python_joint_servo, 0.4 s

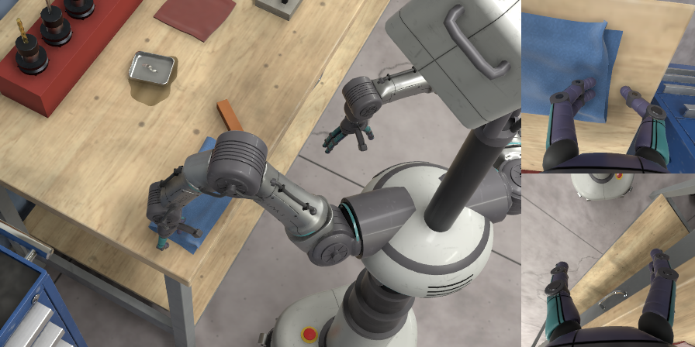R joints 92 9 91 104 -88 -91 5, 269 25 934, 1 -1 -100, 0 100 -1, 83, tips 0 -50 96, 8 49 97, -8 49 97. L joints 158 31 -56 115 11 -28 -115, 165 435 915, 4 -3 -100, -71 70 -5, 26, tips 0 19 96, 8 -18 97, -8 -19 97. Torso joints 313. Camera -440 510 2334, 43 -18 -88, -29 -96 5
right.servo_j([1.604, 0.154, 1.581, 1.807, -1.539, -1.590, 0.084])
right.gripper.move(0.083)
right.move_thumb(0.000, -0.050, 0.096)
right.move_index(0.008, 0.049, 0.097)
right.move_middle(-0.008, 0.049, 0.097)
left.servo_j([2.766, 0.537, -0.983, 2.015, 0.186, -0.497, -2.013])
left.gripper.move(0.026)
left.move_thumb(0.000, 0.019, 0.096)
left.move_index(0.008, -0.018, 0.097)
left.move_middle(-0.008, -0.019, 0.097)
torso.move(0.313)

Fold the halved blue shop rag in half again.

right.move_index(0.008, 0.048, 0.097)
left.servo_j([2.751, 0.546, -0.964, 2.022, 0.189, -0.475, -2.005])
left.move_thumb(0.000, 0.020, 0.096)
